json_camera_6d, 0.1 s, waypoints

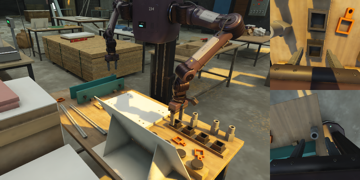R -190 -179 1581, -1 91 41, 82 -23 52, 56. L 226 164 1021, -1 91 42, -74 28 -61, 65. Base. Camera 625, 1 -91 -42
{"right": {"position": [-0.190, -0.179, 1.581], "rotation": [-0.570, -0.342, 0.747, 0.821, -0.231, 0.522], "gripper": 0.056}, "left": {"position": [0.226, 0.164, 1.021], "rotation": [0.675, 0.316, -0.667, -0.738, 0.280, -0.615], "gripper": 0.065}, "base": [0.000, 0.000, 0.000]}

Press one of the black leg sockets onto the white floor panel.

{"right": {"position": [-0.191, -0.180, 1.580], "rotation": [-0.565, -0.350, 0.747, 0.825, -0.227, 0.518], "gripper": 0.056}, "left": {"position": [0.225, 0.178, 1.027], "rotation": [0.677, 0.315, -0.665, -0.736, 0.277, -0.618], "gripper": 0.065}, "base": [0.000, 0.000, 0.000]}
